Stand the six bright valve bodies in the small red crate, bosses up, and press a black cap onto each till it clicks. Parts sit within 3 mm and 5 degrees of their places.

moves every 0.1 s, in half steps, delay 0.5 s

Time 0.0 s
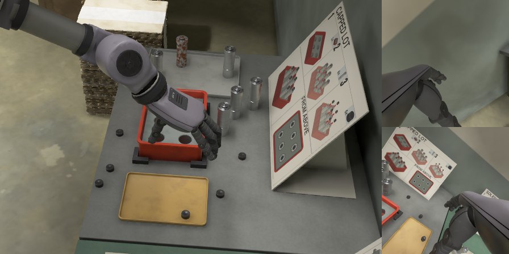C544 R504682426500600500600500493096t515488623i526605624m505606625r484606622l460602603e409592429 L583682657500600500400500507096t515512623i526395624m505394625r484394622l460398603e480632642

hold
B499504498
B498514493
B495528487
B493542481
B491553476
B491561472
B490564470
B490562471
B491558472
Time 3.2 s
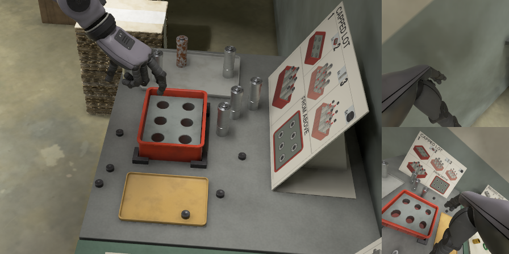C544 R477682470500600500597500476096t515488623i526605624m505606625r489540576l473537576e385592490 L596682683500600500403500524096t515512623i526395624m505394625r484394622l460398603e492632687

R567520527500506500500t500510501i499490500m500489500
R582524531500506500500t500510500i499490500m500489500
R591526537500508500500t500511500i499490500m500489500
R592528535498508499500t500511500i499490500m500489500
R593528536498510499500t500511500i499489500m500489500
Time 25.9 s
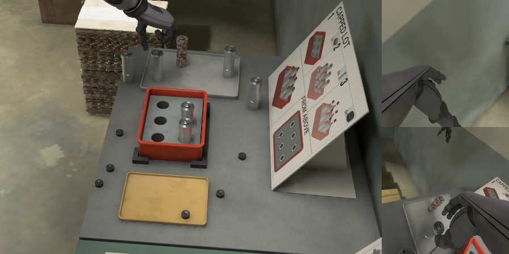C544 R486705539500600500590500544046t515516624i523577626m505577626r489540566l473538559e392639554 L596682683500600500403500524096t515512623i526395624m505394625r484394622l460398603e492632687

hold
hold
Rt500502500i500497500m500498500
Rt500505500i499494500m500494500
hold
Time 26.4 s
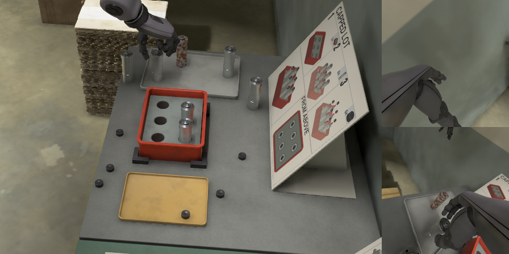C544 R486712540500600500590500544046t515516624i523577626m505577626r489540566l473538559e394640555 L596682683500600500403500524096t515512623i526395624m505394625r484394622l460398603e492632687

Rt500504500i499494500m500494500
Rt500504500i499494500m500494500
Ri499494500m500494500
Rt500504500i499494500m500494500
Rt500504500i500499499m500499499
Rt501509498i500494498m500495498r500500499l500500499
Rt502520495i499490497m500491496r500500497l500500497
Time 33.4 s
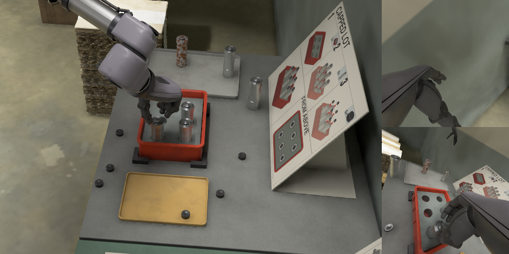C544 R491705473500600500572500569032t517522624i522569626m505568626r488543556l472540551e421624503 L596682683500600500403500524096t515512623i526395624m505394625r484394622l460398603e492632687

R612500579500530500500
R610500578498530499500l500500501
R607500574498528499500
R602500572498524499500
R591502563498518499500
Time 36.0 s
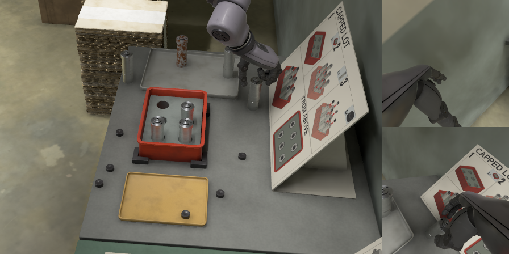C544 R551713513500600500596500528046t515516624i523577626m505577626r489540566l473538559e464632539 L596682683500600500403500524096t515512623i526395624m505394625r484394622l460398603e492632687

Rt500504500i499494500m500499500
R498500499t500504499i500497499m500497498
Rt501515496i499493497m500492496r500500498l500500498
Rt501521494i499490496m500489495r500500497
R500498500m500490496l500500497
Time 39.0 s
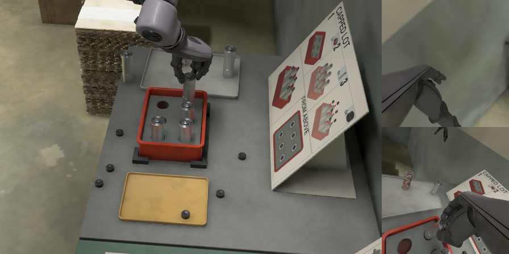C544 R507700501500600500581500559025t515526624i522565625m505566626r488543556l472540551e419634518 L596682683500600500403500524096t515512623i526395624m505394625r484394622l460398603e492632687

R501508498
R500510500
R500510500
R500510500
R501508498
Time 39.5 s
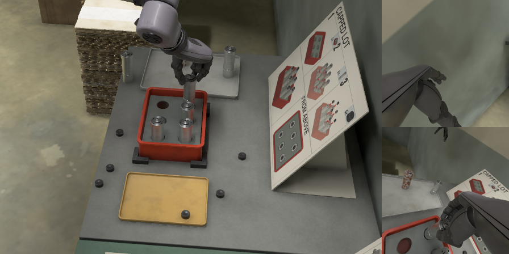C544 R508702501500600500581500559025t515526624i522565625m505566626r488543556l472540551e420635519 L596682683500600500403500524096t515512623i526395624m505394625r484394622l460398603e492632687

R501508498
R500508500
R500510500
R500508500
R501508498
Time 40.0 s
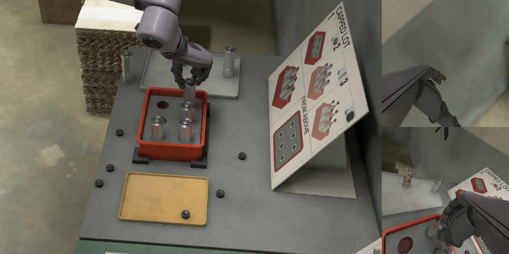C544 R508705501500600500581500559025t515526624i522565625m505566626r488543556l472540551e421635520 L596682683500600500403500524096t515512623i526395624m505394625r484394622l460398603e492632687

R501508498
R503508499
R501508498
R500508500
R500510500
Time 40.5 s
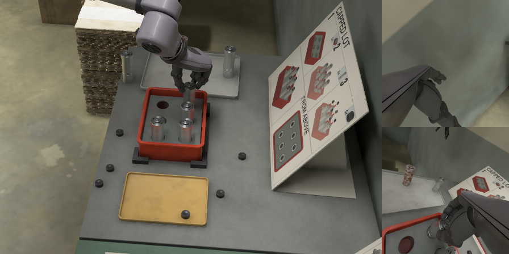C544 R508708501500600500581500559025t515526624i522565625m505566626r488543556l472540551e422636521 L596682683500600500403500524096t515512623i526395624m505394625r484394622l460398603e492632687

hold
hold
hold
R501502498500498500500t502518495i499492498m500490496
R501502498500496500500t500504499i500498499m500497499
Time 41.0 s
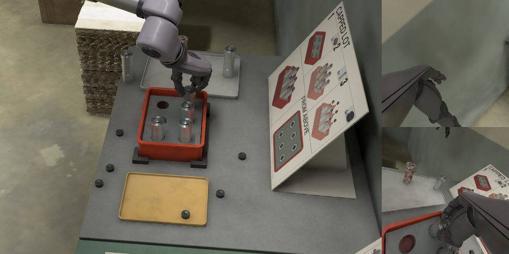C544 R508711501500600500581500559025t515526624i522565625m505566626r488543556l472540551e424636521 L596682683500600500403500524096t515512623i526395624m505394625r484394622l460398603e492632687

R501502498500496500500t500499500i500501500m500501500
R498500499500496500500
R498488499t499500500i500501500m500501500
R494474504t499500500i500501500m500501500
R480466517t500497500i500503500m500504500
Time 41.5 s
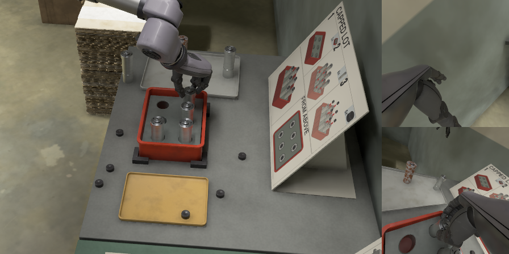C544 R508711500500600500580500560026t516525624i522565625m505566626r488543556l472540551e425636522 L596682683500600500403500524096t515512623i526395624m505394625r484394622l460398603e492631687

R458470537t500494500i501507500m500507500r500499504l500499503
R435482555500496500500t500492500i501510500m500509499r500498506l501498505
R421492568502492501500t500495500r500498508l501498506
R413498576502490501500l500499505
R413500576502490501500i500501500m500501500r500499504l500500504
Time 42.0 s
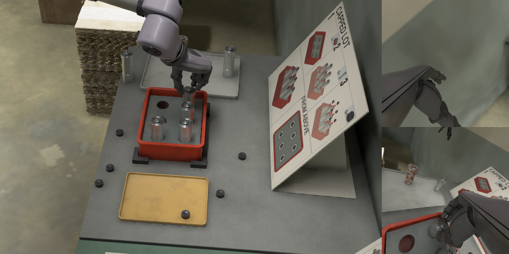C544 R506707502500600500579500562030t515523625i522568625m505569626r488543556l472540551e420636521 L596682683500600500403500524096t515512623i526395624m505394625r484394622l460398603e492632687

R412500578500490500500
R414502574500490500500r500500502
R417502573502490501500
R426502566502492501500
R443504552
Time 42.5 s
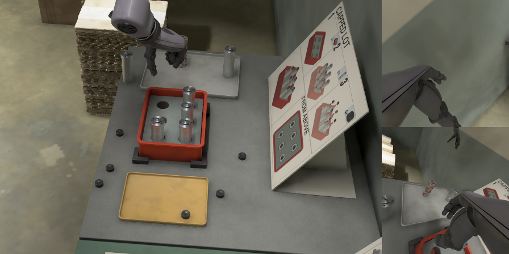C544 R487704519500600500575500566046t515516625i523577625m505578625r489540564l473538558e397634526 L596682683500600500403500524096t515512623i526395624m505394625r484394622l460398603e492631687

R462506534502498501500
R483504514
R494500504500498500500
R500500500
hold
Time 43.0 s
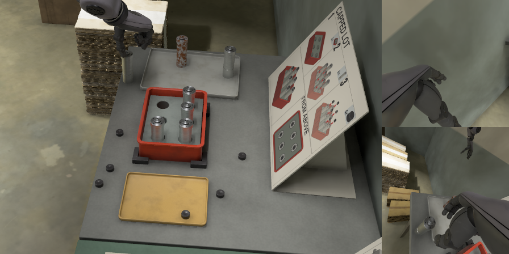C544 R468705537500600500570500571047t515516625i523577625m505578625r489540566l473538559e379630537 L596682683500600500403500524096t515512623i526395624m505394625r484394622l460398603e492631687

R500504500
R500516500
R500528500
R502534501
R502532501
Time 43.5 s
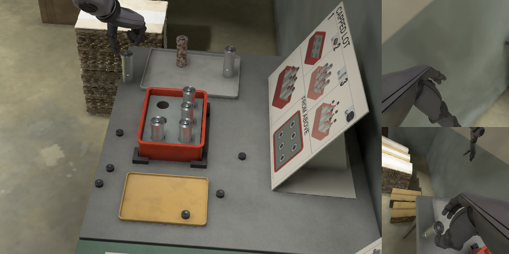C544 R465705539500600500569500572047t515516625i523577625m505578625r489540566l473538559e377629539 L596682683500600500403500524096t515512623i526395624m505394625r484394622l460398603e492632687

R502520501
R500508500
hold
hold
Rt500502500i500498500m500498500
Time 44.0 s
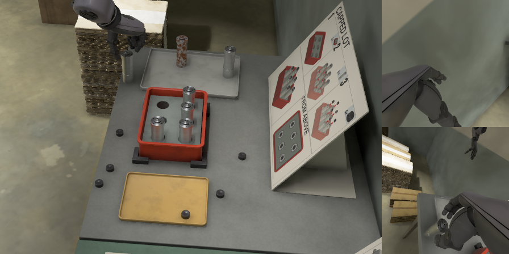C544 R465712539500600500569500572047t515516625i523577625m505578625r489540566l473538559e380632541 L596682683500600500403500524096t515512623i526395624m505394625r484394622l460398603e492632687

Rt500505500i500495500m500495500
Rt500505500m500495500
Rt500505500i500495500m500495500
Rt500504500i500495500m500495500
Rt500504500i500495500m500495500
Rt500505500i500495500m500495500
Rt500505500i500495500m500495500
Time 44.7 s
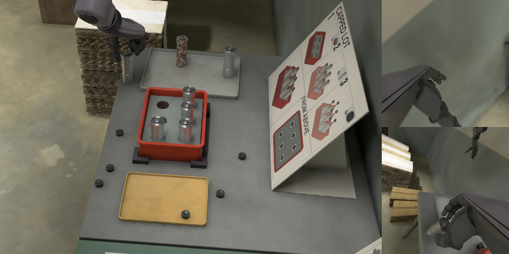C544 R466713539500600500569500572041t515519625i523574625m505575625r489540566l473538559e381632542 L596682683500600500403500524096t515512623i526395624m505394625r484394622l460398603e492632687

Rt499500500i500499500m500498500
Rt501511497i500495498m500496498r500500499l500500499
Rt502522493i499490497m500491496r500500497l500500497
Rt503530490i499486496m500487495
R500500500t503528491m500487495r500500497
Ri499485496m500486495r500500497l500500498
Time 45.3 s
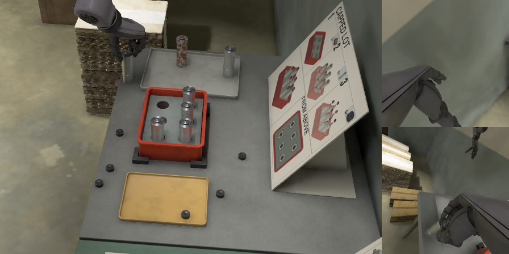C544 R466713539500600500569500572029t515524625i522567626m505567626r489540566l473538559e381632542 L596682683500600500403500524096t515512623i526395624m505394625r484394622l460398603e492632687

Rt503527490l500500498
R500498500r500500497l500500498
R500494500t503528490r500500497l500501498
R501478498
R502456494i499485495m500486494r500501497l500501498
R513432475
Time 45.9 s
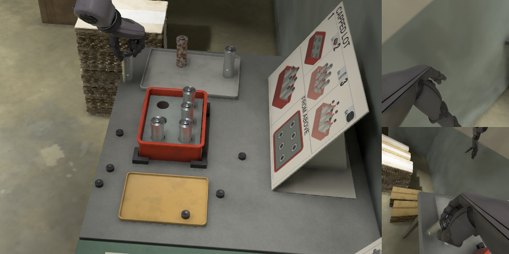C544 R465713539500600500569500572025t515527624i522566625m505566625r489540562l473538556e381632542 L596682683500600500403500524096t515512623i526395624m505394625r484394622l460398603e492632687

R525414452
R540422421r500501499l500501498
R549444401
R557468387
R558486385
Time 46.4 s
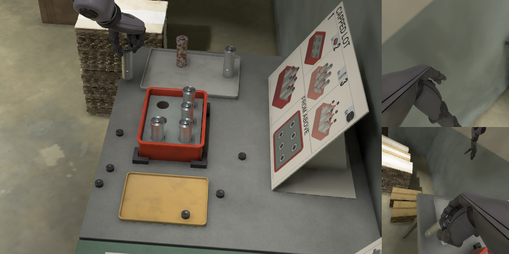C544 R466707538500600500569500572025t515527624i522567625m505567625r488541557l473539553e379631540 L596682683500600500403500524096t515512623i526395624m505394625r484394622l460398603e492632687

R559498382
R556502385
R552510394
R546520409
R530530445
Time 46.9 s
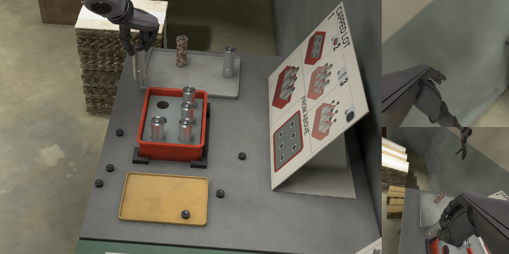C544 R477693515500600500569500572025t515527624i522566625m505566625r488542556l472540551e385620512 L596682683500600500403500524096t515512623i526395624m505394625r484394622l460398603e492632687

R513532475
R502522494
hold
hold
hold
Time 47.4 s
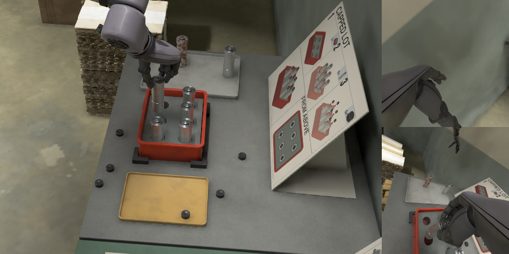C544 R489696489500600501569499572025t515527624i522566625m505566625r488542556l472540551e405621503 L596682683500600500403500524096t515512623i526395624m505394625r484394622l460398603e492632687

hold
R501498498
R501500498
R501504498
R501506498
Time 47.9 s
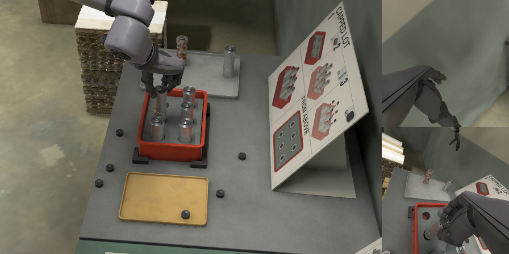C544 R490700487500600500569500572025t515527624i522566625m505566625r488542556l472540551e410624505 L596682683500600500403500524096t515512623i526395624m505394625r484394622l460398603e492632687

R501508498
R501508498
R501508498
R501508498
R500510500
R500510500t504527490r500501500
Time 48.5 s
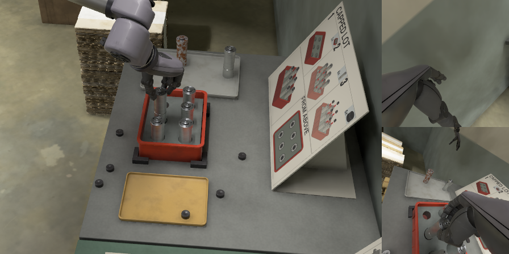C544 R490702487500600500569500572025t515527624i522566625m505566625r488542556l472540551e411625505 L596682683500600500403500524096t515512623i526395624m505394625r484394622l460398603e492632687

R500508500
R501508498
R501508498
R501510498
R500508500
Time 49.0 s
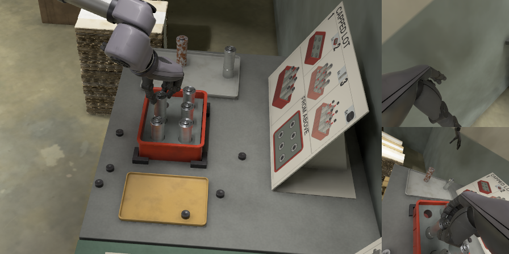C544 R490705487500600500569500572025t515527624i522566625m505566625r488542556l472540551e412626507 L596682683500600500403500524096t515512623i526395624m505394625r484394622l460398603e492632687

R500508500
R501508498
R501510498
R501508498
R500508500
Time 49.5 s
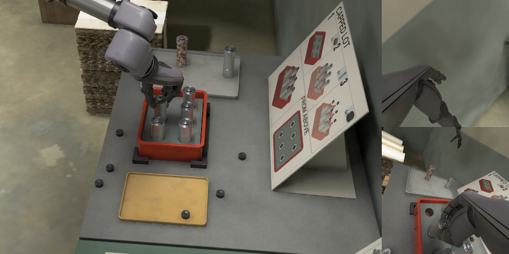C544 R490708487500600500569500572025t516527624i522566625m505566625r488543556l472540551e415628508 L596682683500600500403500524096t515512623i526395624m505394625r484394622l460398603e492632687

hold
hold
hold
Rt503526491
R500502500500502500500t501513497i499493498m500493498
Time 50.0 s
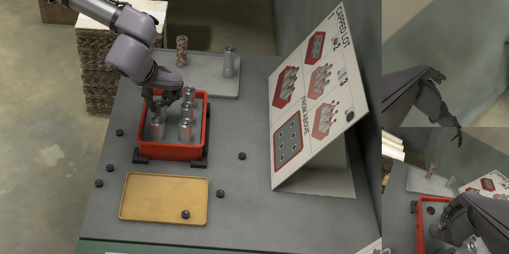C544 R490711487500600500569500572025t516527624i522566625m505566625r488543556l472540551e416628509 L596682683500600500403500524096t515512623i526395624m505394625r484394622l460398603e492632687

R500502500500504500500t500499500i500501500m500500501
R500500500500506500500m500501500
R500498500i500501500
R500486500t500500499i500501500m500501499
R502468505i500502500m500502500
R517456522t500496500i500505500m500505500r500500501l500500501
R533454545500498500500t500492500i501508500m500508500r500498505l500499504
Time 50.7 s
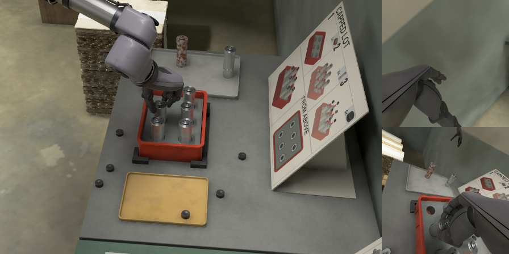C544 R490712487500600500570500571026t515525624i522567625m505567626r488543556l472540551e416629510 L596682683500600500403500524096t515512623i526395624m505394625r484394622l460398603e492631687

R554468573i501507500m500508500r500499505
R567486592r500499505l500499504
R577496600502498501500r500499505l500499504
R578498603l500499504
R579498601500498500500r500499503l500499504
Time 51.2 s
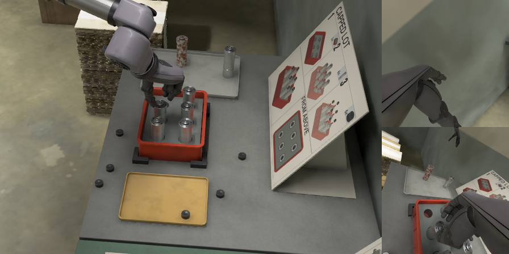C544 R491706488500600500571500570031t515524624i523570625m505570625r488543556l472540551e413627508 L596682683500600500403500524096t515512623i526395624m505394625r484394622l460398603e492632687

R574500601
R576500602500498500500r500500501
R576500602
R574502597
R566504589
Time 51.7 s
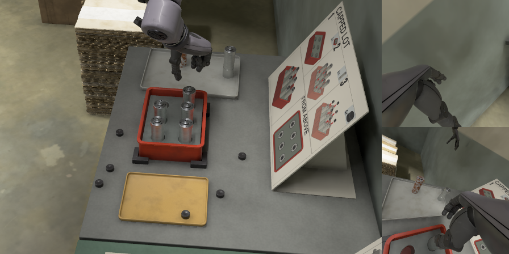C544 R509702510500600500570500571046t515516624i523577625m505577625r489541564l473538557e422637524 L596682683500600500403500524096t515512623i526395624m505394625r484394622l460398603e492632687

R551508568
R532514542
R513512516
hold
hold
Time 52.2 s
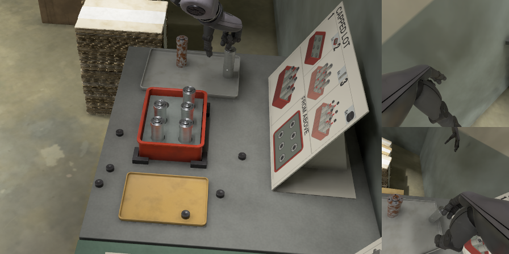C544 R530702538500600501569500572047t515516624i523577625m505578625r489540566l473538560e444642551 L596682683500600500403500524096t515512623i526395624m505394625r484394622l460398603e492632687

R498500499
hold
hold
R500516500
R500530500
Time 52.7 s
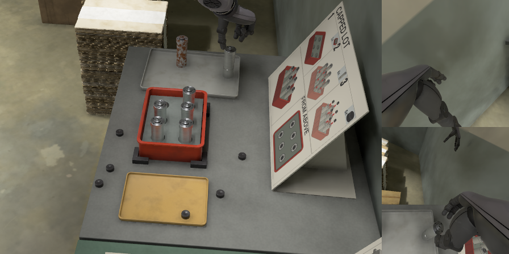C544 R536704546500600500569500572047t515516624i523577625m505578625r489540566l473538560e449641555 L596682683500600500403500524096t515512623i526395624m505394625r484394622l460398603e492632687

R498536499
R500532500
R500520500
hold
hold
hold
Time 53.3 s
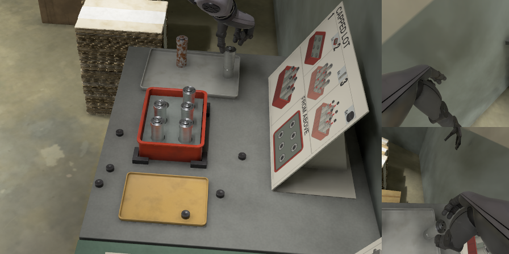C544 R536708546500600500569500572047t515516624i523577625m505578625r489540566l473538560e449641555 L596682683500600500403500524096t515512623i526395624m505394625r484394622l460398603e492632687

Rt500503501i500496500m500496500
Rt500505501i500495500m500495500
Ri499495500m500495500
Rt500505500i499495500m500495500
Rt500505500i499495500m500495500
Rt500505500i499495500m500495500
Rt500505500i499494500m500495500
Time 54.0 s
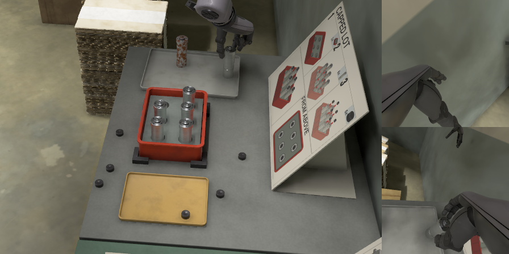C544 R536712546500600500569500572046t515516624i523576625m505577625r489540566l473538560e450640555 L596682683500600500403500524096t515512623i526395624m505394625r484394622l460398603e492632687

Rt500505500i500499500m500495500
Rt500506498i500497499m500497499
Rt501517495i499492497m500493497r500500498l500500498
Rt502527491i499486496m500488495r500500497
Rt503528490i499485495m500487494l500500497
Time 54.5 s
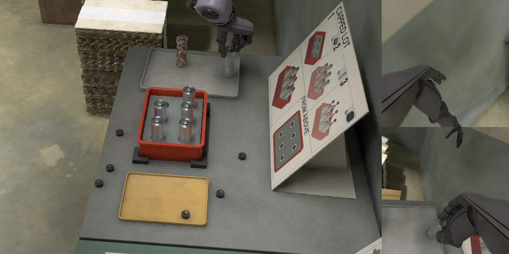C544 R536712546500600500569500572029t515524625i522568626m505568626r489540566l473538560e450640555 L596682683500600500403500524096t515512623i526395624m505394625r484394622l460398603e492632687

Rt503528490i499485495m500486494r500500497
Rr500500497l500500498
R500498500l500500498
R500496500r500500497l500500498
R500486500
R501470498r500501497l500501498
R497448492
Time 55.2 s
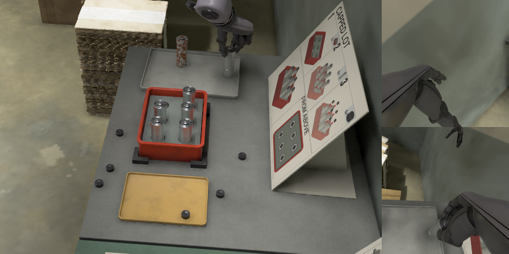C544 R536712546500600500570500572025t515527624i522567625m505567625r489540563l473538557e450640555 L596682683500600500403500524096t515512623i526395624m505394625r484394622l460398603e492632687

R485426480
R464420463r500501499l500501498
R445432441
R428456425
R419478415
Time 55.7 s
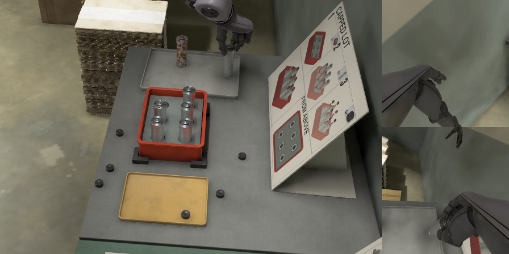C544 R535710546500600500569500572025t515527624i522567625m505567625r488541558l473538554e449641555 L596682683500600500403500524096t515512623i526395624m505394625r484394622l460398603e492632687

R414492411
R416498412500500500500
R417500414
R417502414
R422506419
